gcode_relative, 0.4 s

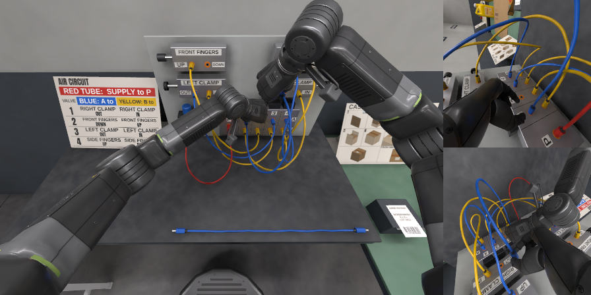R 535 -171 335, 67 -47 -57, 0 77 -64, 2, tips 13 35 124, 17 59 126, 7 45 63, -10 43 56, -22 42 50. L 614 -108 179, 72 9 -69, 1 99 14, 13, tips 15 -27 124, 15 -67 125, 6 -43 74, -10 -40 66, -22 -39 60. Base. Head 0 48. Camera 73 -2 619, 67 0 -75, 0 -100 0

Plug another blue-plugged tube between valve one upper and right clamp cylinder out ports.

T1 G91 G1 X0.0 Y0.0 Z0.0 A0.0 B0.0 C0.0 S0.0
T2 G91 G1 X0.0 Y0.0 Z0.0 A0.0 B0.0 C0.0 S13.3
